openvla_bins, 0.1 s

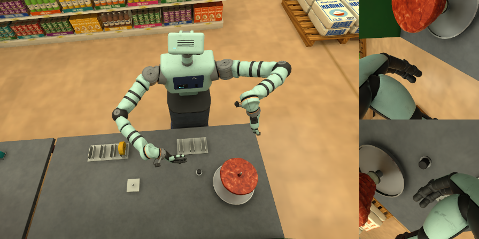R 24 214 1061, 99 -10 -10, 14 53 84, 51, tips 12 8 105, 20 71 106, 5 71 106. L 412 29 1017, 57 13 81, 0 -99 16, 75, tips 13 4 104, 20 -83 106, 5 -83 105. Base. Camera 2051, -6 -51 -86

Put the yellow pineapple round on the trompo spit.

107 124 130 123 119 139 255 129 124 127 128 132 127 128 132 128 128 128 128 128 128 128 236 128 128 128 128 128 128 128 128 128 128 128 128
